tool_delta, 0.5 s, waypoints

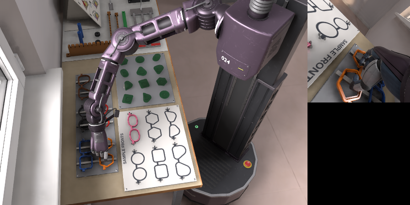R -183 1112 547, 0 100 0, 15 0 -99, 20, tips 13 17 90, 14 62 92, 5 37 62, -8 34 55, -18 33 50. Base. Camera 1119, 0 82 58, 100 -1 0

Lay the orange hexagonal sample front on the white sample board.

R500500499500500500490t501505500i501491500m500500499l500500500 B500500500
